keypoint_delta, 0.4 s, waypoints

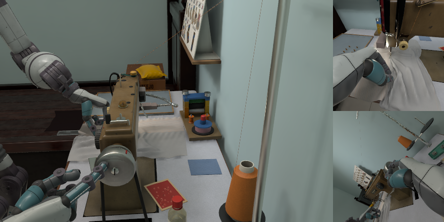R -219 379 528, 1 -6 100, 100 0 -1, 0, tips 44 96 117, 43 146 145, 7 50 81. L -247 528 993, 16 87 -47, -88 -9 -47, 0, tips 23 -45 153, 25 -66 153, 9 -54 91. Base. Camera 547, -1 41 91, 100 2 0

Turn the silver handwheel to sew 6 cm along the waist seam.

R545546514478502498487502501t500500500i496472510m500500500 L501503502501500500501500500t498500500i499496501m500500500 B500500499
